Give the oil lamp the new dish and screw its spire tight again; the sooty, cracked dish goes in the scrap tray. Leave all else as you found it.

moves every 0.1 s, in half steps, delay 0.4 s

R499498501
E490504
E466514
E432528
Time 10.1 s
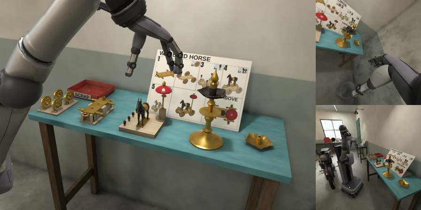C526 R498541383499600501591501541080t513490603i518589604m503589605r489590602e429553378

E399542
E377551
E370554
E382549
E409537
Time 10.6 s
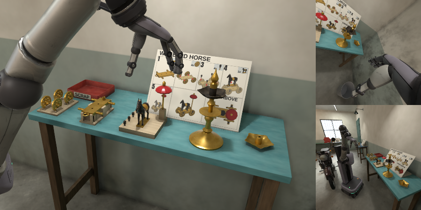C526 R498541383499600501591501541080t513490603i518589604m503589605r489590602e430553378

hold
hold
hold
hold
hold
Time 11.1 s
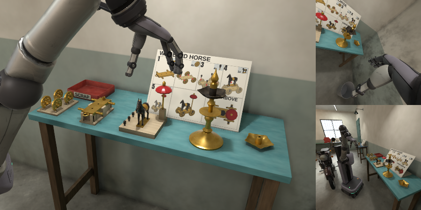C526 R498541382499600501591501541080t513490603i518589604m503589605r489590602e430553378

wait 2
R498500502
Re490492516
Re483482530
Re477470541
Re473462547
Re471456551
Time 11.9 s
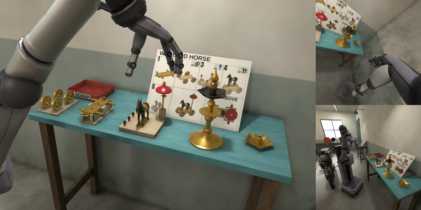C526 R498541382499600501591501541080t513490603i518589604m503589605r489590602e429553378

Re471452551
Re473450549
Re475452543
Re479454539
Re483458534
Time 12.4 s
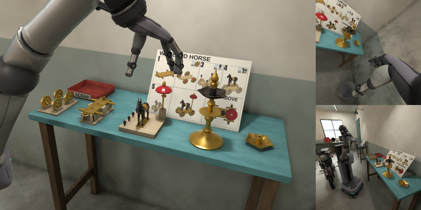C526 R498541383499600501591500541080t513490603i518589604m503589605r489590602e424545387

Re485462528
Re489470522
R498498502
Re496488510
hold
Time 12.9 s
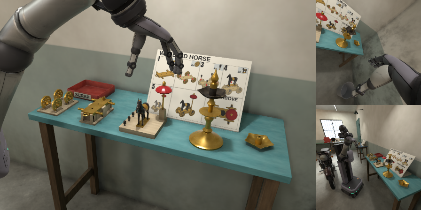C526 R498541382499600501591500541080t513490603i518589604m503589605r489590602e420536395

hold
hold
hold
R490508486500496500500t500505501i500495501m500494500r500494500
R483522466500490500500t500511501i500488501m500488500r500488500
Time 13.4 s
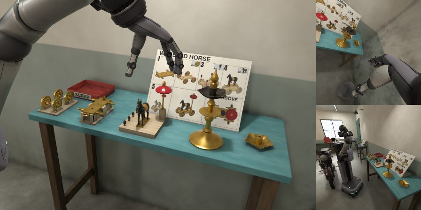C526 R498541383499600501591500541080t513490603i518589604m503589605r489590602e419533397

R474538439500482500500t500512501i500487501m500488500r500488500
R466552421500476500500t500512500i500489500m500488500r500489500
R463556411500474500500t500503500i500501500m500499500r500494500
R462556413498474500500t500515500i500492500m500495500r500494500
R468544429498478500500t500503500i500497500r500497500
R477534449498484500500t500503500m500495500r500497500
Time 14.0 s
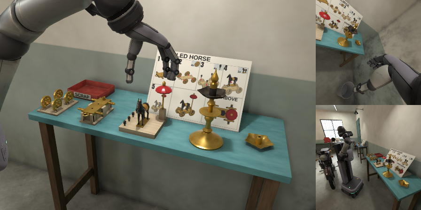C526 R495545377499600501589500546063t513501605i518576606m503578605r490578602e418532395

R487518472t500506499i500497500
Rt502526495i500486499m500493499
R496502498t500505500i500497500m500497500
Rt500491501i500503500m500501500
Ri500507500
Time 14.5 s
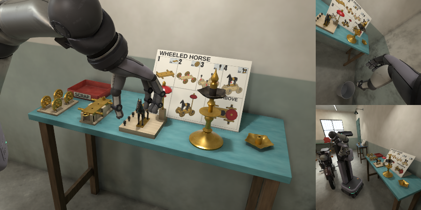C526 R489555361499600500580500559048t513510605i518571606m503571605r490571602e417529389

Rm500502500
hold
hold
R498496504
hold
